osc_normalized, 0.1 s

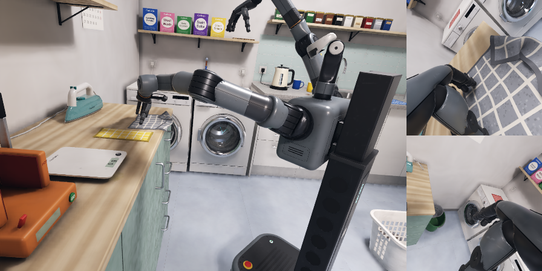R 533 -54 1361, 0 0 -100, 100 0 0, 96, tips 17 -13 122, 29 106 124, 6 107 125, -18 107 121. L 718 372 916, 18 17 -97, -79 62 -4, 94, tips 16 9 123, 29 -102 125, 6 -102 125, -17 -101 121. Camera -252 971 1282, 63 -68 -36, -71 -70 9

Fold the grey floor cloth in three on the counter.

[0.000, 0.000, 0.000, 0.000, 0.000, 0.000, -1.00, 0.000, 0.000, 0.000, 0.000, 0.000, 0.000, 0.000, 0.000, 0.000, 0.000, 0.000, 0.000, -0.046, -0.043, 0.000, 0.000, 0.000, 0.000, -1.00, 0.000, 0.006, 0.000, 0.000, -0.006, 0.000, 0.000, 0.000, 0.000, 0.000, -0.006, 0.000]
